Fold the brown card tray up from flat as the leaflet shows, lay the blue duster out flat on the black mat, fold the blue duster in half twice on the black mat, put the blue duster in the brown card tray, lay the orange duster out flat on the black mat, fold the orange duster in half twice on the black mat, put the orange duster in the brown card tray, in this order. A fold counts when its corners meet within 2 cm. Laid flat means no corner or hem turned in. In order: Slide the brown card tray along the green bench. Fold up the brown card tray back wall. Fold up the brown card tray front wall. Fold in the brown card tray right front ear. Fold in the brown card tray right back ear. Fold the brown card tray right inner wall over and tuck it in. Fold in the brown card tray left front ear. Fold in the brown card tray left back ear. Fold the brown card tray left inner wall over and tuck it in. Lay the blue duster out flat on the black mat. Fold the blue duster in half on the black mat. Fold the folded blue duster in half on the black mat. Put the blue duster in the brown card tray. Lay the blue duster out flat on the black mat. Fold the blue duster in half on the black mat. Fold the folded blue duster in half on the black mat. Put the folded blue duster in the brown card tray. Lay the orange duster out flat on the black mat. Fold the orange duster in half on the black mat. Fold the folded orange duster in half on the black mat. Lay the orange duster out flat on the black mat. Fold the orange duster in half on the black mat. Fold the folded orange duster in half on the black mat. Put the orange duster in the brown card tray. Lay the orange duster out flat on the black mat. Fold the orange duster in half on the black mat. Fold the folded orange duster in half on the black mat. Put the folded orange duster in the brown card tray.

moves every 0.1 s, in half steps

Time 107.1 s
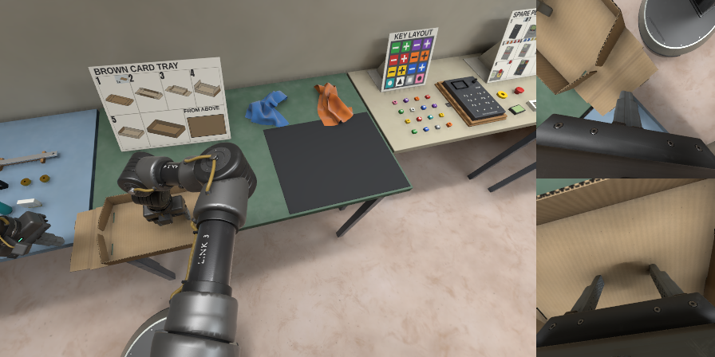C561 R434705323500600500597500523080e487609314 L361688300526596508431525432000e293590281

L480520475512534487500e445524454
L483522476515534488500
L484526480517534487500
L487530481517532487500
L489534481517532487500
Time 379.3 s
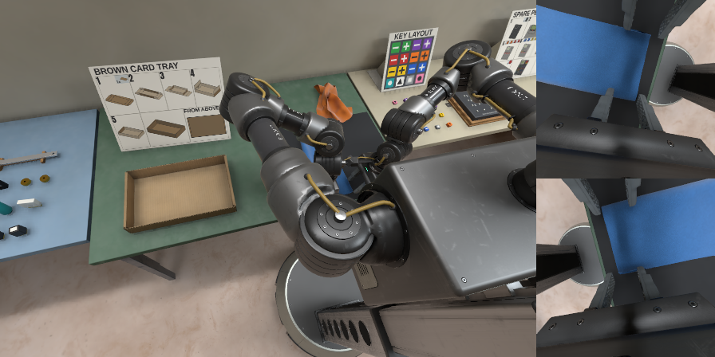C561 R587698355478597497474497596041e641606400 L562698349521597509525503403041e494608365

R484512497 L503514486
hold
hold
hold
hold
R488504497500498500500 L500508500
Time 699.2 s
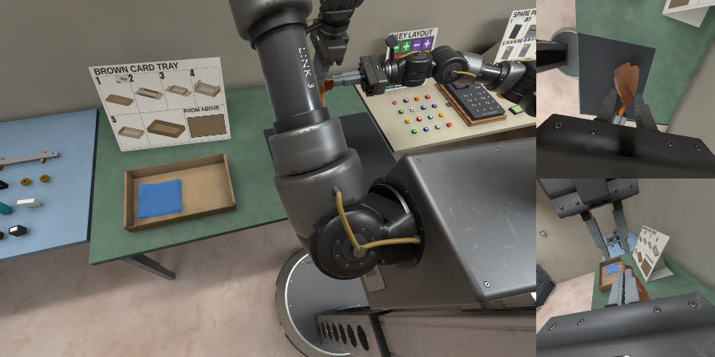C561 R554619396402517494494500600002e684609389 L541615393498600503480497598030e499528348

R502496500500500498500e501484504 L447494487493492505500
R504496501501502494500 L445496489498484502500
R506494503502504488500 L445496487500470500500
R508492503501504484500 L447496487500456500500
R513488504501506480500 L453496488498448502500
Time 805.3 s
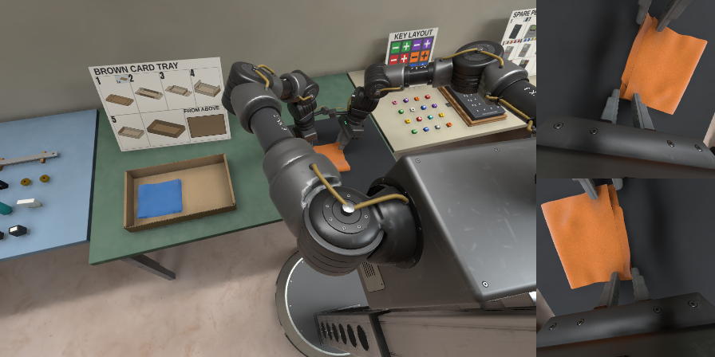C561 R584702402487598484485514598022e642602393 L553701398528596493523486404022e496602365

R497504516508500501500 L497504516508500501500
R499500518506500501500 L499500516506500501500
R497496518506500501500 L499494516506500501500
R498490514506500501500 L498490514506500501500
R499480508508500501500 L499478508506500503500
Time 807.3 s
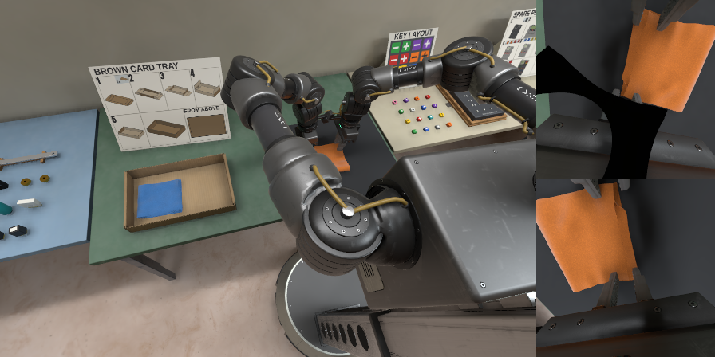C561 R582701400501600495485505599025e632599391 L552700398521598503515500401022e496599366

R500518498 L499514504
R500516500 L500510502
R500514500500500500497 L500506502
R500510500 L500504502
R500506500500500500494
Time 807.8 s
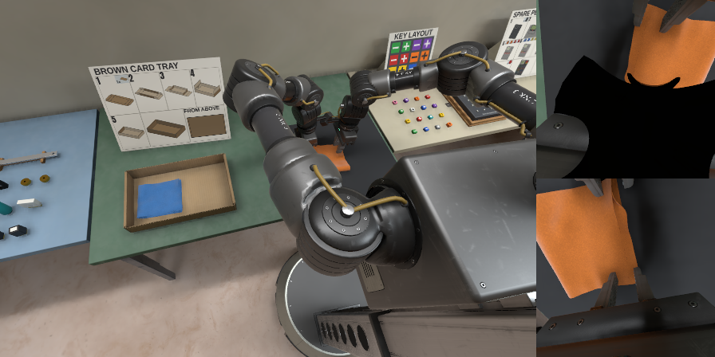C561 R582704401501600495485505599029e631601390 L552703399521598503515500401022e497601366

hold
R500506502498500500496 L500500500
hold
R499506504498500500495
hold
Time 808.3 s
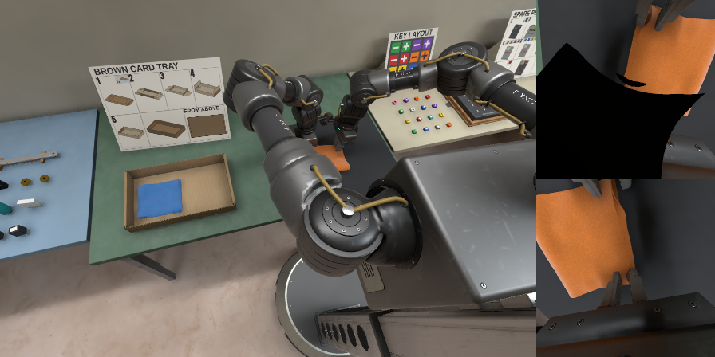C561 R582704401501600494485506599016e630601390 L552703399521598503515500401022e497601366

R501508504498500500497
R501508504
R501508506498500500497
hold
hold
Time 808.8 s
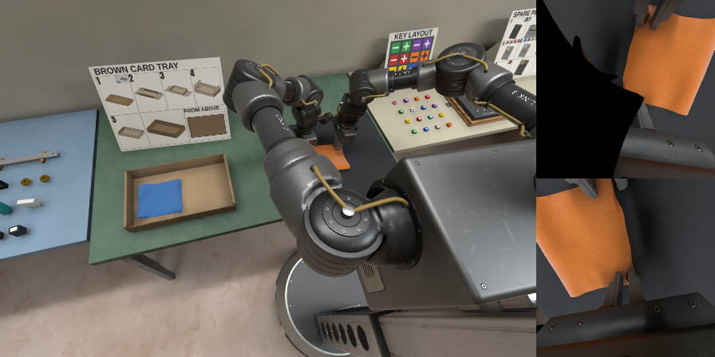C561 R582704402501600493485507599011e629602389 L552703399521598503515500401022e497601366

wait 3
R502508502500502500504 L500502502
L499502504
hold
R502508500500500500497
hold
hold
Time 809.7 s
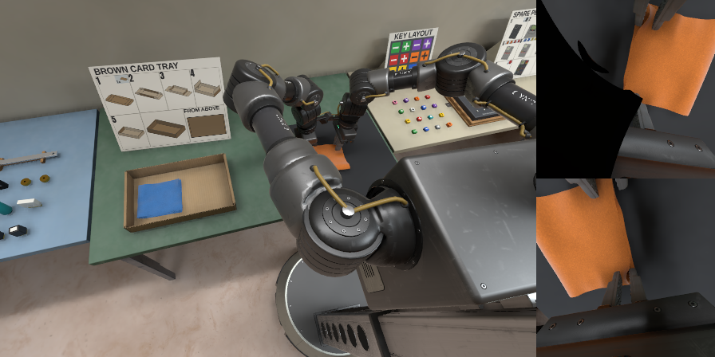C561 R582704402501600493485507599014e630602390 L552703399521598503515500401022e497601366

hold
hold
hold
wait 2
R500502500 L500496500
R500496502500500500507 L502492500
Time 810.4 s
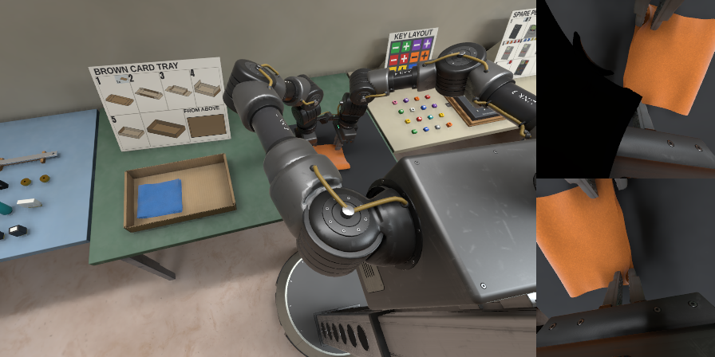C561 R582704402501600493485507599012e630602390 L552703399521598503515500401022e497601366

R499490506 L502486502
R501482508500500500510 L500480500
R503472509 L501474496
R509464506 L506470489500500502512
R522460504 L521470475499500508500e516470511
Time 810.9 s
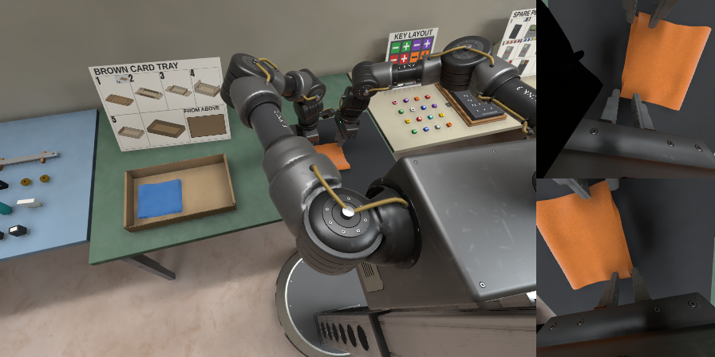C561 R583698404501600493485507599021e631598391 L553697398520598503515500401022e496597366

R533458500e538462515 L531472463497500516520
R537464496 L536482457497500518500
R535470496500500500505 L533490463497500516500
R521488496 L519502475
hold
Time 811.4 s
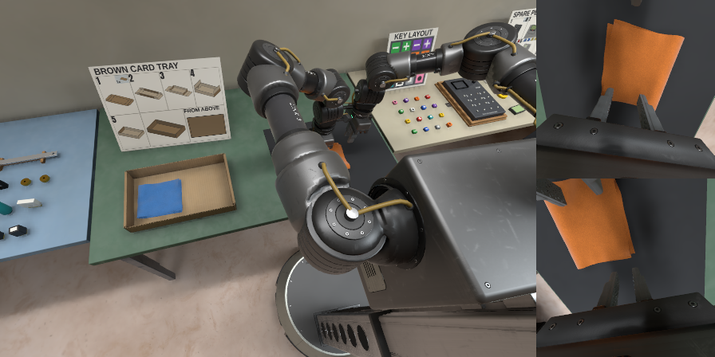C561 R590691403500600493485507599027e640591393 L560694390509600501515500401042e505592370

L498500500
R500500500500500500497 L500500500500500500500
hold
hold
R500500500
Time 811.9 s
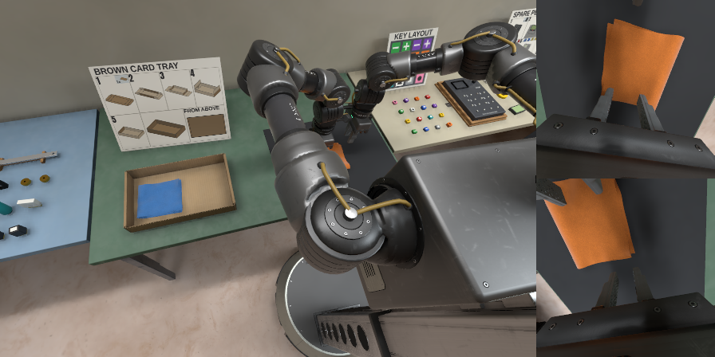C561 R590691403500600493485507599026e640591394 L560694390509600501515500401042e505592370

hold
hold
hold
hold
hold
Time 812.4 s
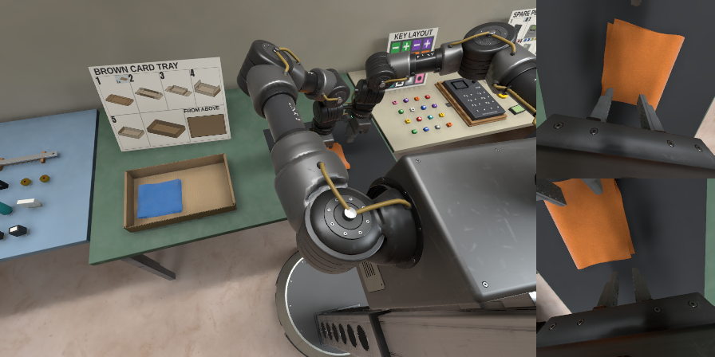C561 R590691403501600493485507599023e640591394 L560694390509600501515500401042e505592370

hold
hold
L500500498
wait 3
R507498505502500500505 L506502499500500502500
R514496511502498500506 L516504501499500506503
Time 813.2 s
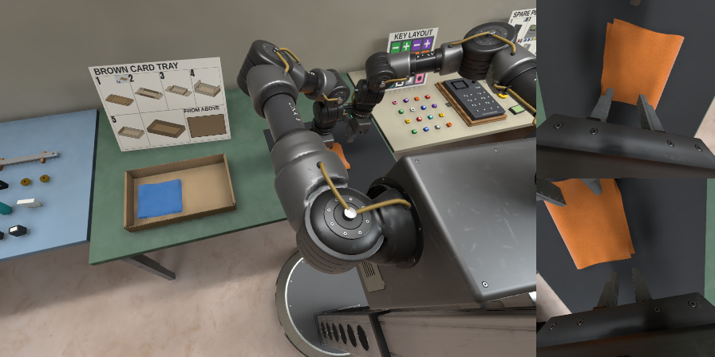C561 R590691404501600493485507599023e640591394 L560694390508600501515500401042e506592370

R526494517504498501500 L528508501499500508500
R533494520504496501504 L536510500498500510495
R538494525504496501500 L536516500498500510500
R536492526504496501504 L532522501499500508500
R534492526506496501500 L522524504499500506500
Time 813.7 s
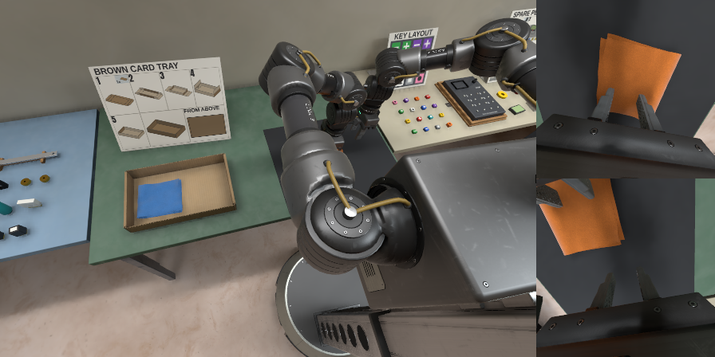C561 R598690409500600496482504598037e647589395 L568697390501600500515500401040e519595372

R532492524506496501500 L512522502
R529492519 L506522501
R522494514502498500500 L502522498
L500522500
R504500503502500498505 L498520500
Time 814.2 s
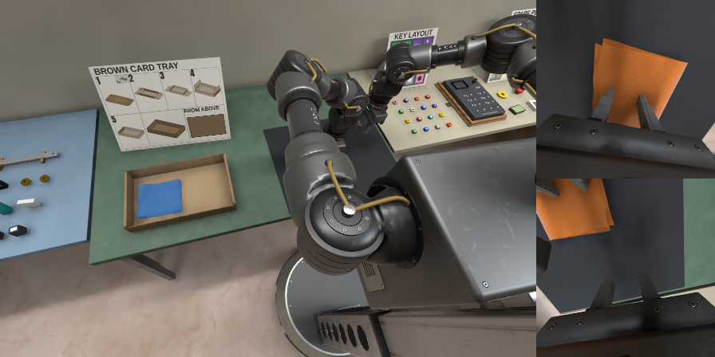C561 R604688413500600499480500598037e653587395 L569703391500600499515499401040e522599372

R500500500 L498514500
hold
R500500500500500500497
hold
hold
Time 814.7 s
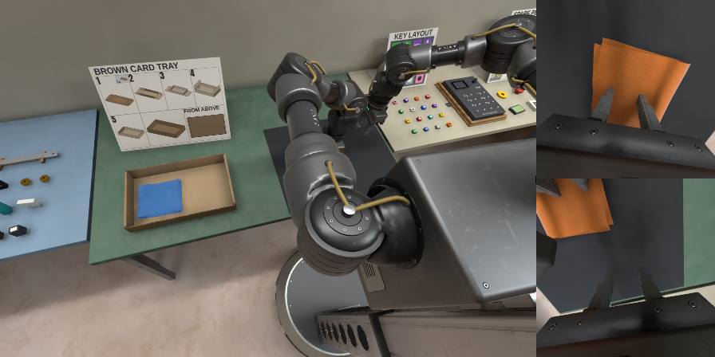C561 R604688413500600500480500598042e653587395 L569704391500600500515500401040e523600372

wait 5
R500500502
hold
hold
hold
L497506493
L494506487500498500500
L490506478500498500497
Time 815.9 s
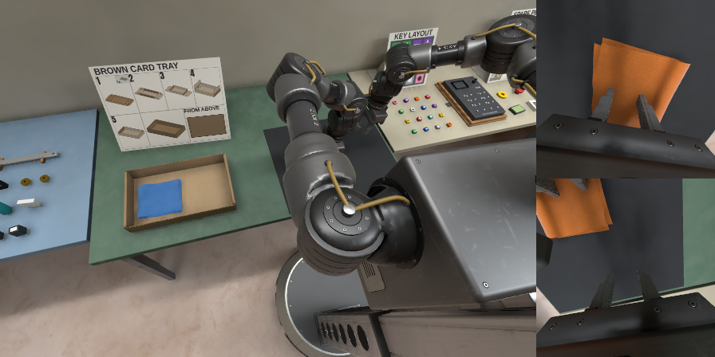C561 R604688413500600500480500598039e653587395 L569704390500600501515501401040e522600372

L485506467498498500490
L481506458498496500490
L478504452498496500509
L478504450
L478506450498496502500
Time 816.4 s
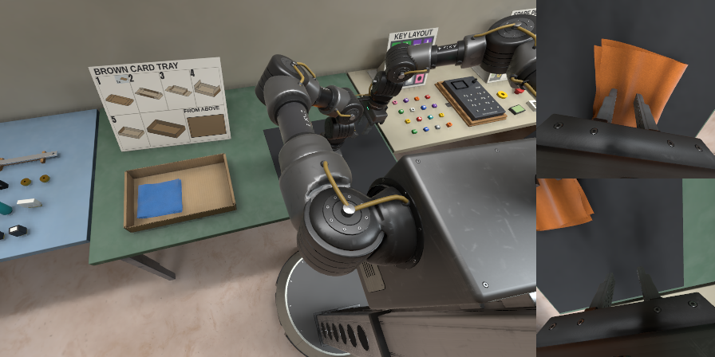C561 R604688413500600500480500598039e653587395 L565704381500600501518501402036e515601371

L480506450
L480506450498496500500e476504496
L480506450
L481506448498496500500
L483506448
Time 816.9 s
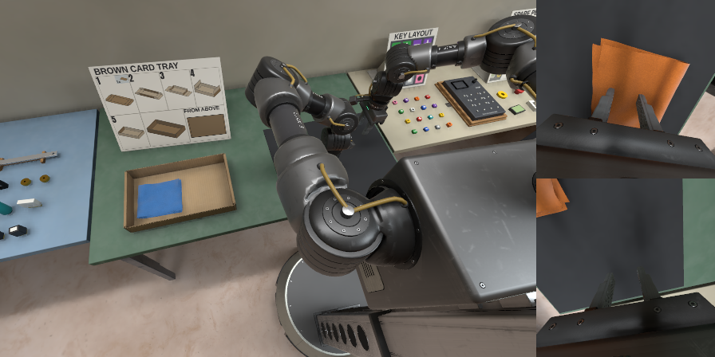C561 R604688413500600500480500598039e653588395 L561704369500600501521501402040e509602370

L483506448498496502500
L484506449498496502500
L484506451
L486506451498498500500
L488508451
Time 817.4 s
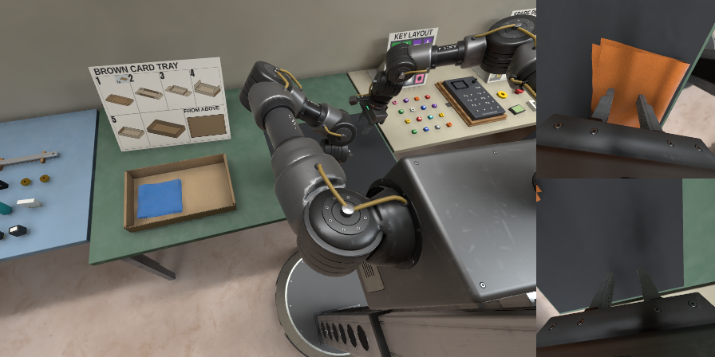C561 R604688413500600500480500598039e653588395 L557704358500600501523501403040e506604368

L490508450
L492506452
L493506456e504510499
L496506465
L497506473
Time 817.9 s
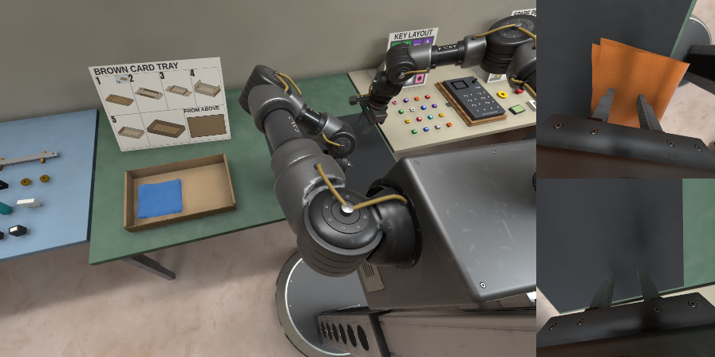C561 R604688413500600500480500598039e653588395 L556704348500600501524501403040e506606368

L499506480
hold
L499506492
hold
hold
hold
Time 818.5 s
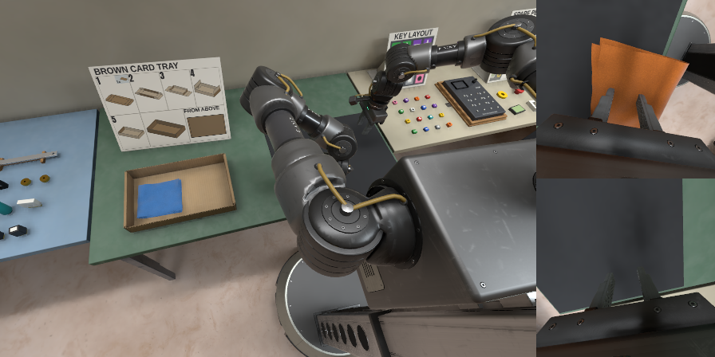C561 R604688413500600500480500598039e653588395 L556704346500600501524501403040e507606368

L499498496
L499488496
L500474498
L500458500500500500510
L500444500
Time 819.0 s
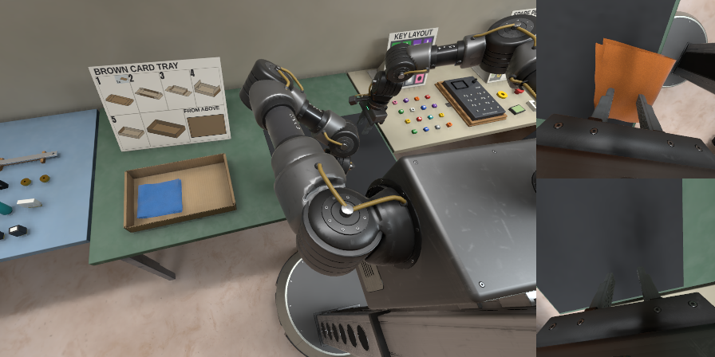C561 R604688413500600500480500598039e653588395 L555698345500600500524500403040e507603369

L500442500
L500458500
hold
hold
hold
hold
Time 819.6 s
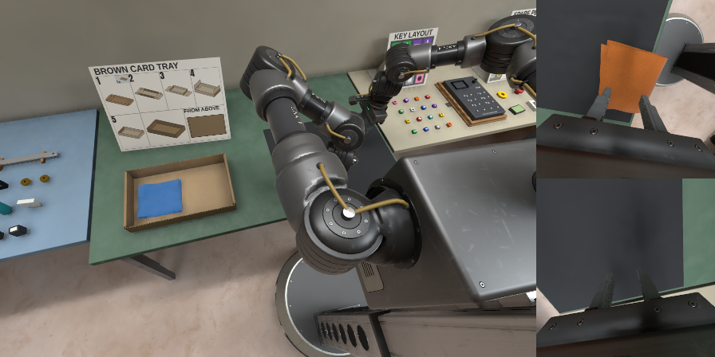C561 R604688413500600500480500598039e653588395 L555691345500600500524500403050e507596370

hold
B498500500
B490500500
B478500500
B467500500
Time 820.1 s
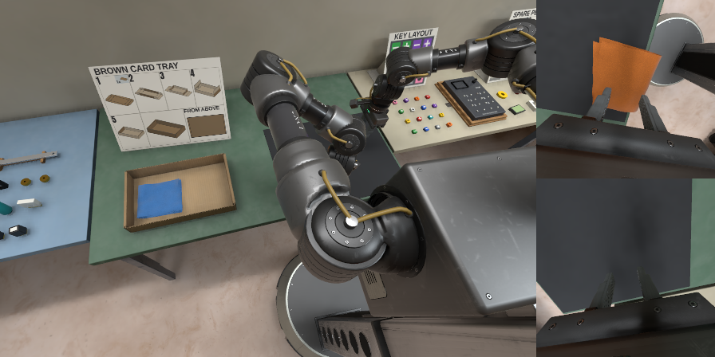C561 R604689410500600500480500598039e654588391 L556692342500600500524500403050e508596366

B457500500
B448500499
B441500499
B436500499
B433500500
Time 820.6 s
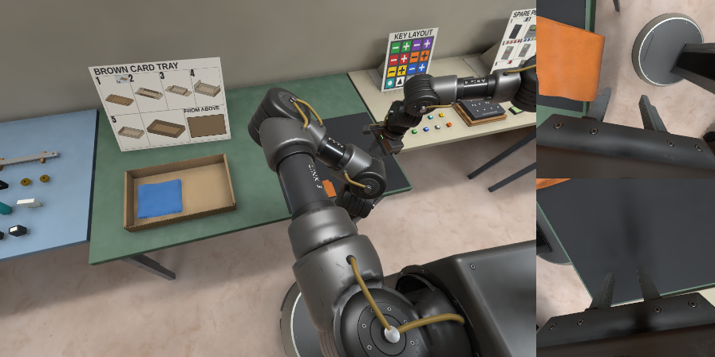C561 R610689378500600500480500598039e659588363 L562692310500600500523500403050e513596338

B432500500
B435500500
B438500500
B443500500
B451500499
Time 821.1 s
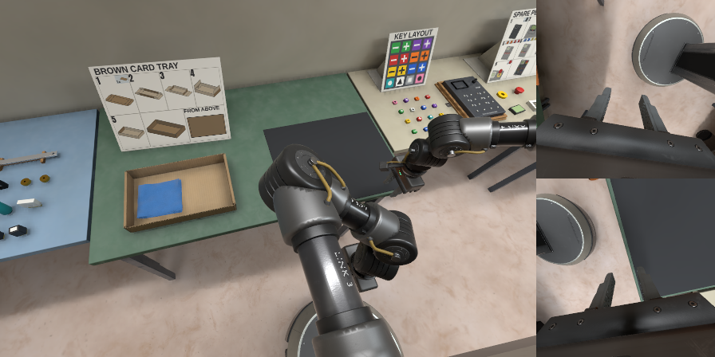C561 R616688345500600500480500598039e665588329 L567691277500600500523500403050e518596304

B460500499
B469500500
B480500500
B491500500
hold
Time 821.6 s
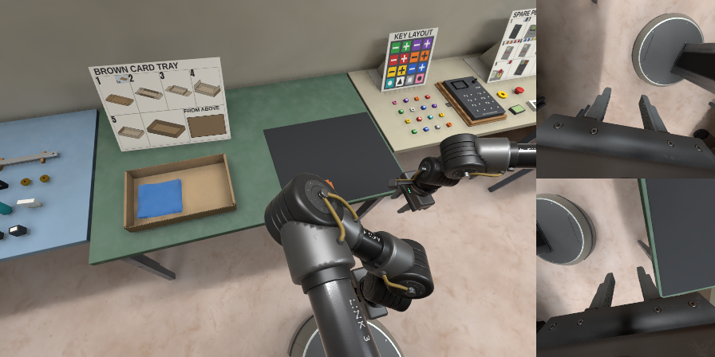C561 R618688333500600501480499598039e667588315 L569691265500600501523500403050e521596290

hold
hold
hold
hold
L498502514508500501504
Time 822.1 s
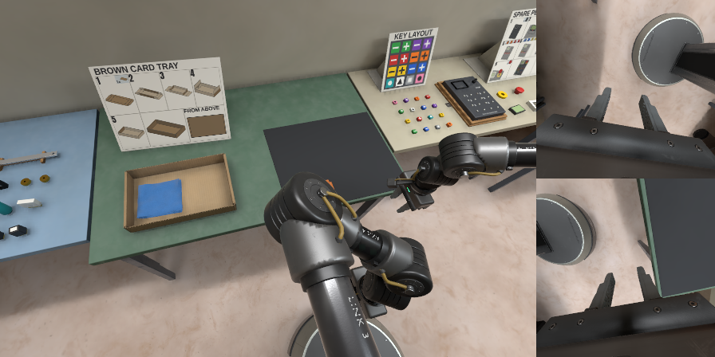C561 R618688333500600500480500598039e667588315 L569691265500600501523501403050e521596290

L494506534515500505500
L491510555523500506500
L490512569531500507500
L489512575535500508500
L489510575537500508500
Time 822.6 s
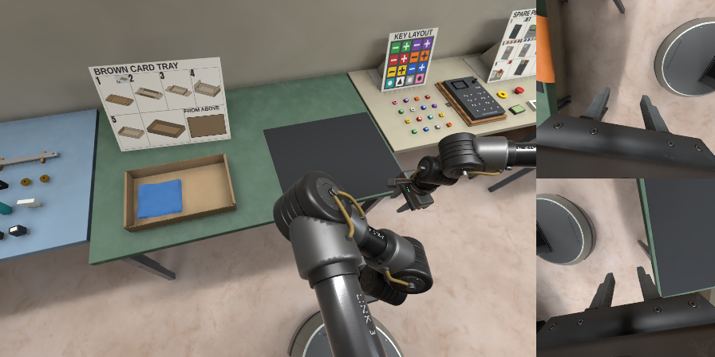C561 R618688334500600500480500598039e667588315 L567694279495598521523521405054e525596291

L487512577537500508500e539500507
L489512577537500508506e555490509
L489510577537500510500
L487510577537500510504
L487512575535500508500e538524500
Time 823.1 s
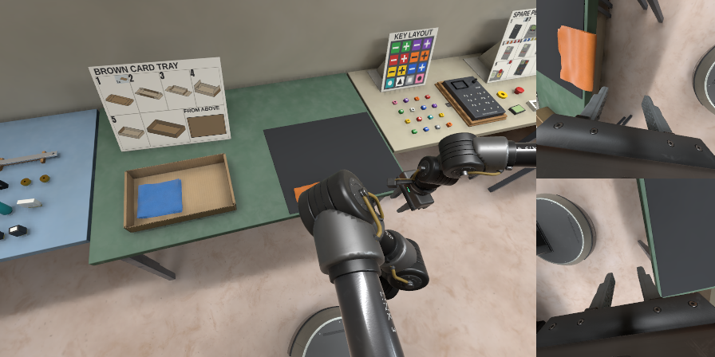C561 R618688334500600500480500598039e667588315 L564697300487585552520553418060e536597293

L488514573535500508500
L490516571537500508500
L492516570537500510500
L493522566537500510500
L496522562535500508500e523564482
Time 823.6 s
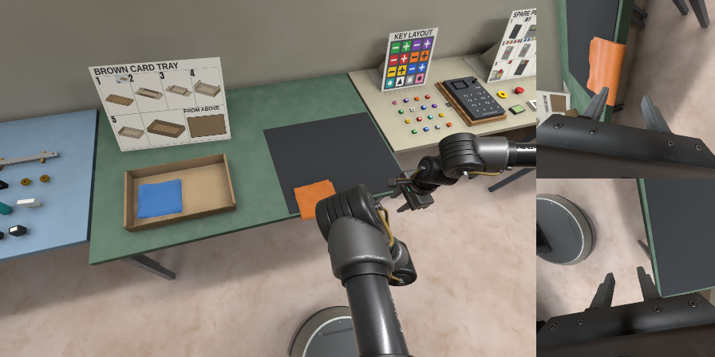C561 R618688334500600500480500598039e668588316 L562701317482564575515577438058e545607292

L496520550529500507500e501562480
L494516535523500506505e489552482
L495510517
hold
L500500500502500500497
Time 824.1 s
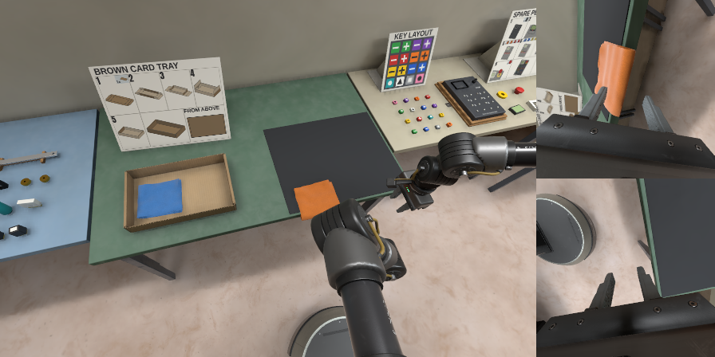C561 R618688334500600500480500598039e667587315 L561704323480553582512585448063e545617288

hold
hold
hold
hold
hold
L498504510500500500504e493496503
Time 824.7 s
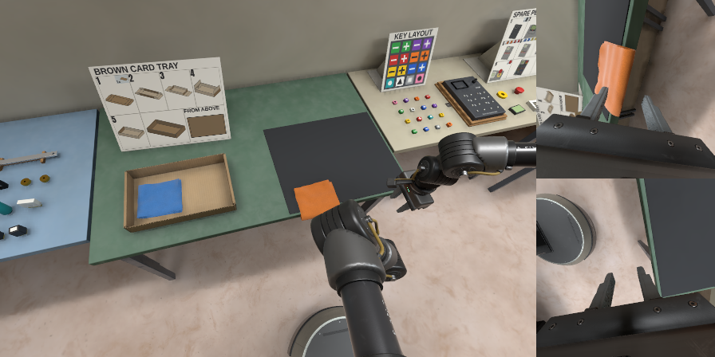C561 R618688334500600500480500598039e667587315 L561704323480553583512585449060e545617288

L495508519502500500506
L490508533e487484506
L489506539504500501500e487482506
L489502543504500501500e487480506
L491498541504502501497e491482507
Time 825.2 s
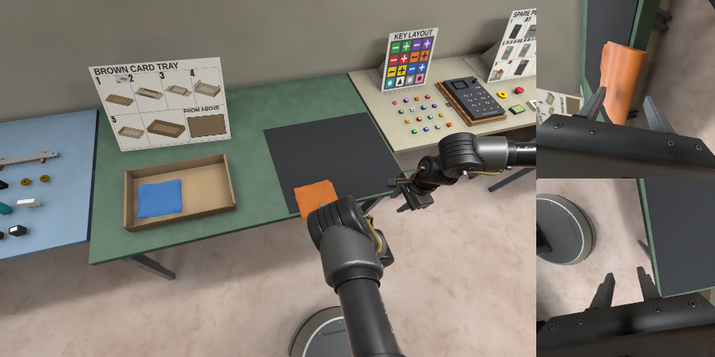C561 R618688334500600500480500598039e667587315 L559706332479550584512587451066e542615289

L492496533504502501500
L496496524502502500490e491490503
L498494512
L500494502500500500490e482500499
L501492492
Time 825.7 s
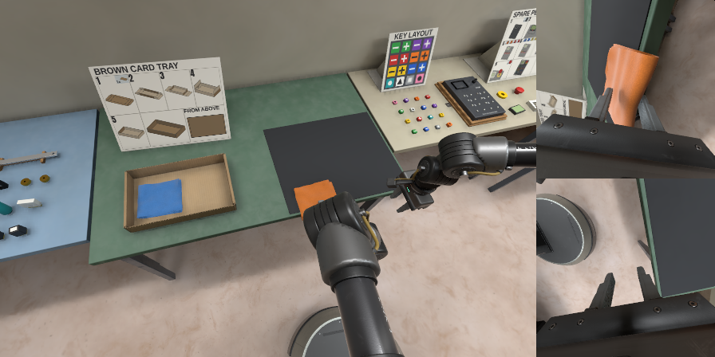C561 R618688334500600500480500598039e667588315 L558704336480549585511587453045e540612290

L502492490500500500489e472508495
L504490490
L501492492500500498490e475506494
L501492494
hold
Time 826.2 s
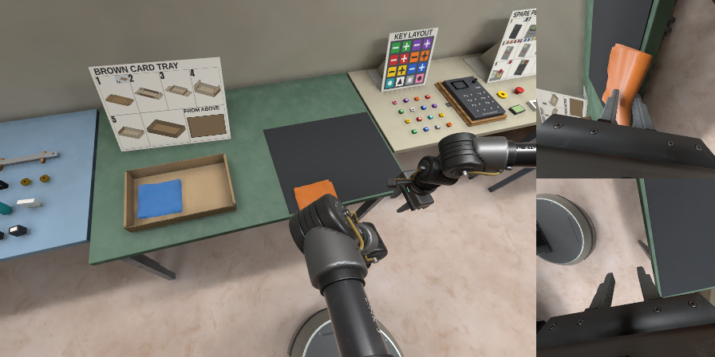C561 R618688334500600500480500598039e667588315 L558702334480549585512587453024e534614289

L500498498e490506496
hold
L500500498500500502491
L500498500
hold
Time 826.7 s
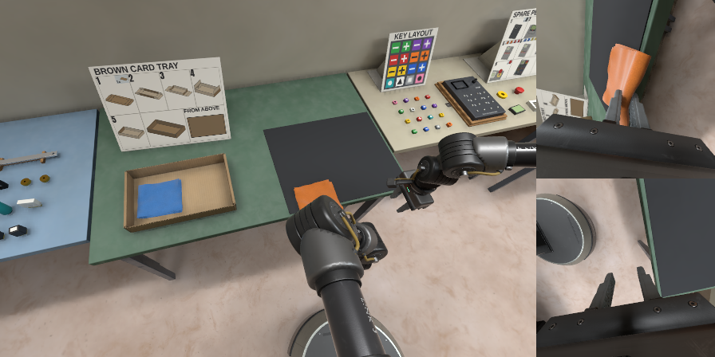C561 R618688334500600500480500598039e667588315 L559702334480549585511587452015e532615289

hold
L500502500500500498494
L500504500
L500504498500500500495
L501506496
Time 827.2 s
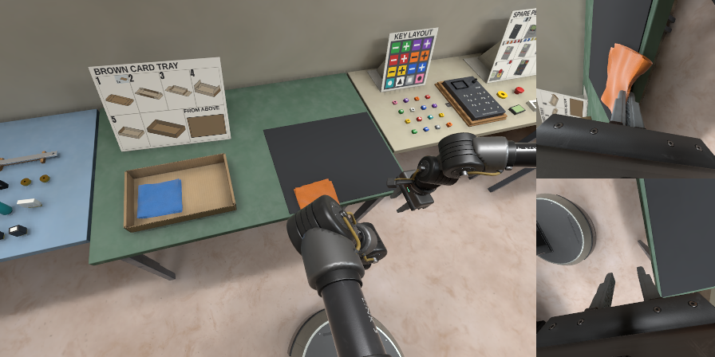C561 R618688334500600500480500598039e667588316 L559703334480549585511587453003e533615289

hold
L500504498500500500500
hold
L500502498
hold
hold
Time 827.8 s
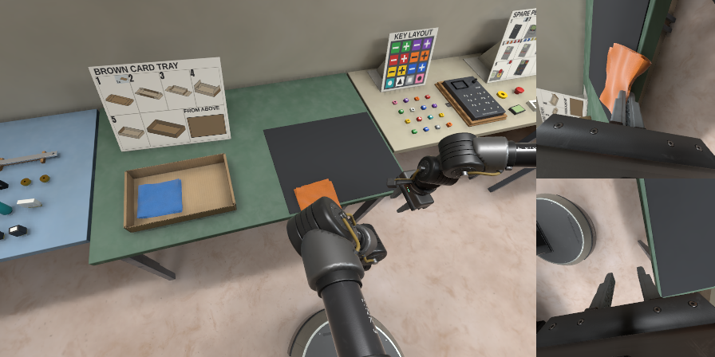C561 R618688334500600500480500598039e667588316 L559703334480548585511588453003e533616289

hold
L500496502494500499500
L500488502490500498500e481478503
L499480506484500497500e465466502
L497476508479500494500e455464501
L496474510477500494500e451464500
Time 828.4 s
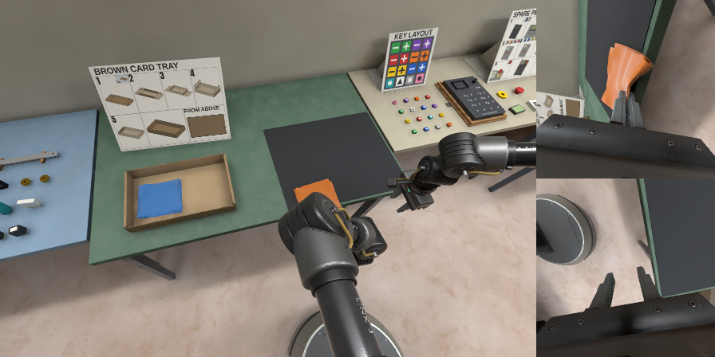C561 R618688334500600500480500598039e667587315 L559701335480555581513584447003e527610289

L498474510477500494500e452474498
L498472512479500494500e456478495
L498474512479500494500
L498474514479500494500
L498474514477500494500
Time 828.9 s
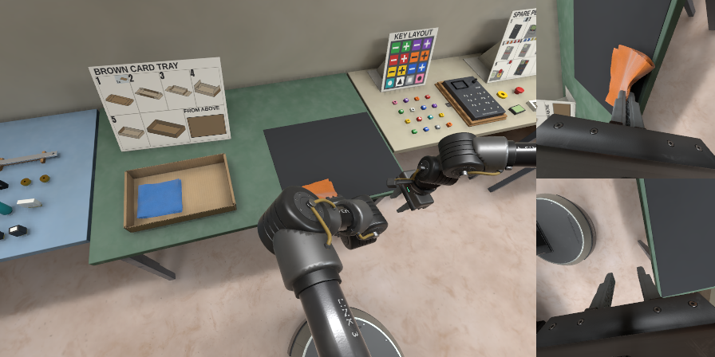C561 R618688334500600500480500598039e667588315 L558694337483570569517571432003e518604288

L498472514477500494500
L498470514477500494500
L496472513477500494500
L495470515477500494500
L494470513477500494500
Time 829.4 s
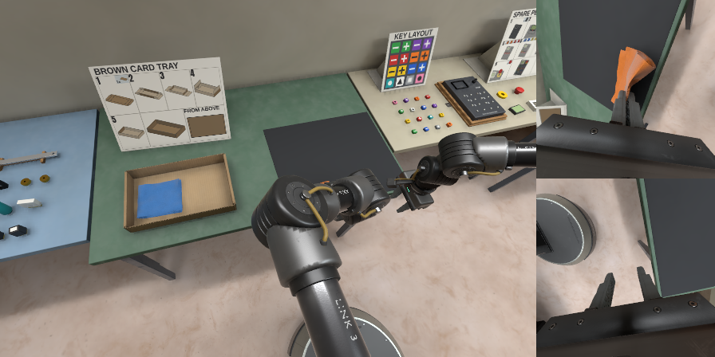C561 R618688334500600500480500598039e667588315 L557687341488584552520554418003e515595289

L494468513479500494500
L494468513479500494500
L493466515476500496500
L493466515476500496500
L492466513477500494500
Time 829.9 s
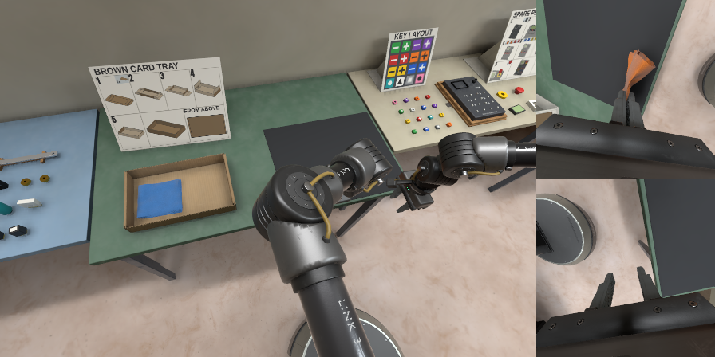C561 R618688334500600500480500598039e667588315 L555680344491593537522538410003e516588290

L492466513479500494500
L492466513479500494500e523468506
L491466515476500496500
L491466515478500496500
L494470511483500495500
